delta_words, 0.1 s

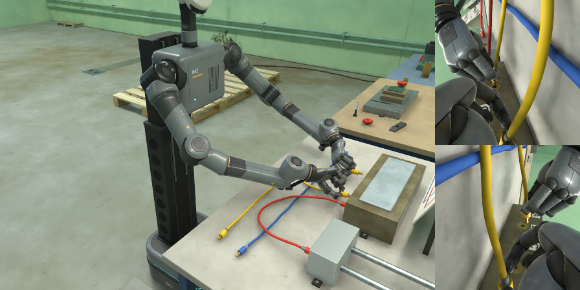R 444 755 1000, 68 52 -51, 64 -9 76, 5, tips 16 30 108, 25 57 109, 6 45 63, -14 42 56. L 526 750 1132, 68 52 -52, 57 8 82, 5, tips 18 -30 108, 25 -58 108, 6 -45 64, -14 -43 56. Base. Camera 795, -1 48 88, 100 2 0

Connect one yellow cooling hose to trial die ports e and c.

R right 2 near 2 tipaway 0 close 5t502507497i499494496m500500500r500499501 L right 0 close 5t502494497i500505497m500500500r500501501 B500500500
